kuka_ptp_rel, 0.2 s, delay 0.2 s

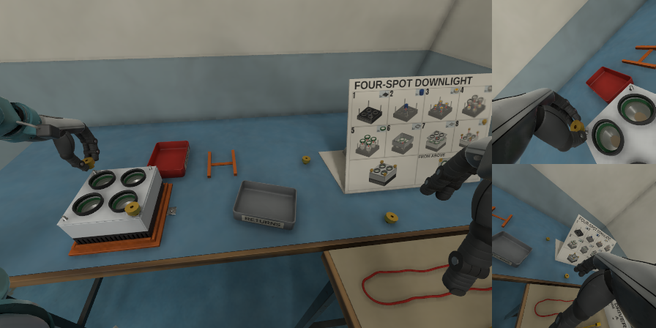R joints 119 28 -62 133 86 -115 99, 399 -93 250, 0 0 -100, 100 0 0, 96, tips 15 -12 123, 21 106 124, 4 106 125. L joints 59 134 -57 132 79 -41 54, 348 530 134, 0 0 -100, -85 -52 -1, 18, tips 16 -31 124, 22 -64 125, 4 -64 126. Torso joints 179. Base. Camera 200 39 439, 67 35 -66, 46 -89 0

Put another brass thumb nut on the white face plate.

L: PTP_REL {A1 0.06, A2 -0.13, A3 -0.42, A4 0.42, A5 -0.95, A6 0.10, A7 0.82}
L: GRIP(2.6)
